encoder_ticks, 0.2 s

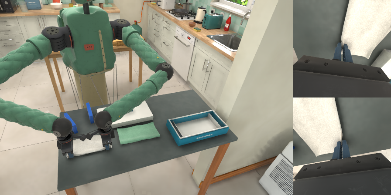R joints 71 62 -86 108 77 -81 -30, 720 -374 19, 0 0 -100, 97 -24 0, 5. L joints 78 8 -93 83 79 -83 -28, 764 -191 18, -1 0 -100, -97 24 1, 7. Torso joints 720. Base. Camera 1418 -381 876, -66 44 -61, 52 85 4
2860,2751,1073,3271,2929,1127,1709,5,2937,2143,986,2994,2943,1098,1729,7,720,0,0,2048

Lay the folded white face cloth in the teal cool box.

2859,2750,1073,3269,2929,1129,1708,2,2936,2143,985,2994,2943,1099,1728,4,719,0,0,2048
